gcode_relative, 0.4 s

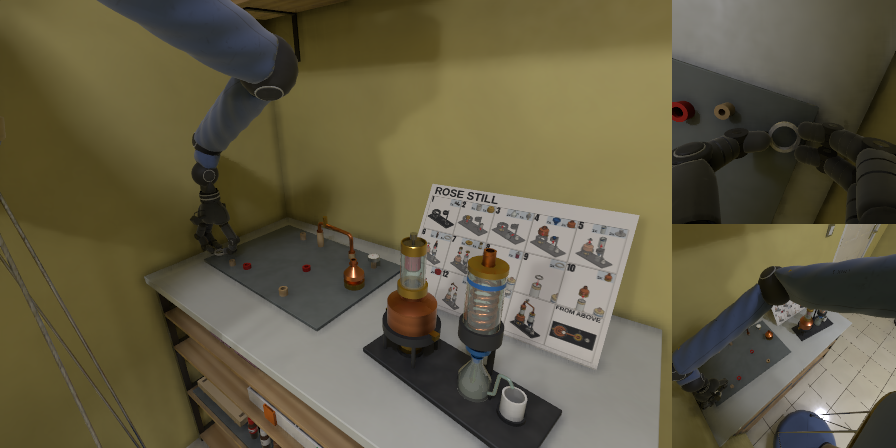R 615 234 28, 1 1 -100, -21 98 1, 29, tips 0 -27 158, 15 25 160, -15 24 160. Base. Camera 102 -747 535, 68 62 -38, 65 -75 -5

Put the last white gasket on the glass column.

G91 G1 X0.1 Y-0.3 Z10.4 A0.0 B0.0 C0.0 S14.5
